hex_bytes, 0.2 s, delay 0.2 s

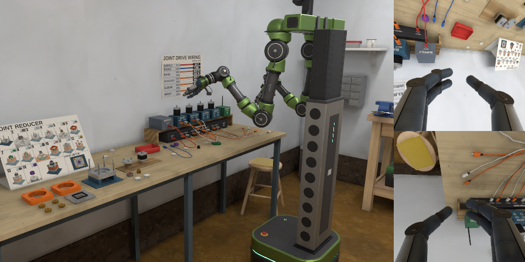R 464 406 2614, -42 86 28, -56 0 -83, 25, tips 0 -22 145, 12 20 147, -12 20 146. L -57 273 2023, -78 60 17, -37 -24 -90, 25, tips 0 21 145, 12 -21 146, -12 -20 146. Base. Camera 1443, 0 24 97, 100 0 0

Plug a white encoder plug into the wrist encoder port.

8017FA802800800800CE58008008008008008008008008007FE7FC7FF800800800CE180080080080080080080080080080156B7FA
